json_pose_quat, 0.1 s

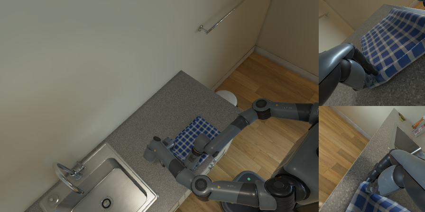R 454 287 947, -1 3 -100, -1 100 3, 0, tips 15 36 125, 24 51 125, 6 52 125, -13 47 120. L 628 284 948, 2 -13 -99, -1 99 -13, 0, tips 13 -45 122, 24 -56 126, 6 -62 123, -13 -51 118. Camera 250 567 2276, 42 -30 -86, -71 -70 -11
{"right": {"position": [0.454, 0.287, 0.947], "rotation": [0.005, 0.007, -1.000, -0.014], "gripper": 0.000, "thumb": [0.015, 0.036, 0.125], "index": [0.024, 0.051, 0.125], "middle": [0.006, 0.052, 0.125], "ring": [-0.013, 0.047, 0.120]}, "left": {"position": [0.628, 0.284, 0.948], "rotation": [0.011, -0.008, 0.998, -0.066], "gripper": 0.000, "thumb": [0.013, -0.045, 0.122], "index": [0.024, -0.056, 0.126], "middle": [0.006, -0.062, 0.123], "ring": [-0.013, -0.051, 0.118]}}

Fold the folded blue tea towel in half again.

{"right": {"position": [0.452, 0.303, 0.935], "rotation": [0.004, 0.003, -1.000, 0.002], "thumb": [0.022, 0.075, 0.106], "index": [0.022, 0.033, 0.115], "middle": [0.006, 0.041, 0.119], "ring": [-0.012, 0.043, 0.118]}, "left": {"position": [0.630, 0.297, 0.935], "rotation": [0.020, -0.009, 0.998, -0.061], "thumb": [0.023, -0.072, 0.107], "index": [0.022, -0.031, 0.115], "middle": [0.006, -0.050, 0.117]}}
